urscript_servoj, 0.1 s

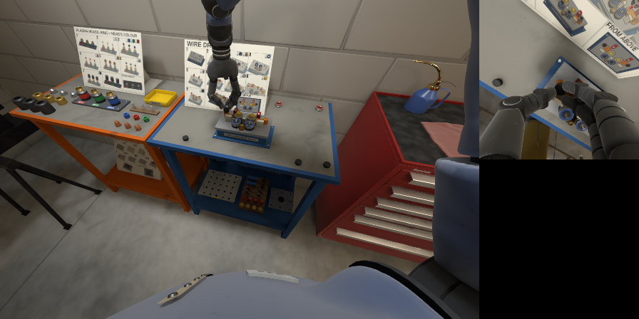R joints 138 2 -146 101 -30 39 -100, 773 6 126, 0 0 -100, 25 -97 0, 9, tips 0 -17 177, 15 15 178, -15 15 178. Torso joints 605. Base. Camera 132 -8 536, 63 -4 -77, -7 -100 0
servoj([2.4087, 0.0341, -2.5567, 1.7567, -0.5305, 0.6811, -1.7411])
rq_move(240)
set_thumb([0.000, -0.017, 0.177])
set_index([0.015, 0.015, 0.178])
set_middle([-0.015, 0.015, 0.178])
set_torso([0.605])
set_base([0.000, 0.000, 0.0000])

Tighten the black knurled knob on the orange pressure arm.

servoj([2.4123, 0.0319, -2.5619, 1.7602, -0.5222, 0.6811, -2.1591])
rq_move(239)
set_base([0.000, 0.000, 0.0001])
